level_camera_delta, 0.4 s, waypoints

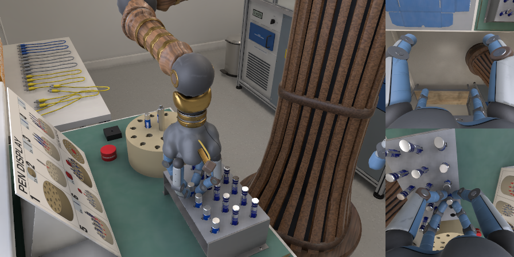R 2 557 595, 0 100 0, -89 0 46, 23, tips 0 -22 179, 21 0 179, 0 21 178, -21 0 179. L 396 334 381, 0 100 0, -95 0 32, 195, tips 0 110 179, 110 0 179, 0 -110 179, -110 0 179. Camera 1482, 1 56 83, 100 -1 0

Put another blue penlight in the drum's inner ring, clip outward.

R500500500500500500491t500505500i496500500m500496500r505500500 L500500500500500500500
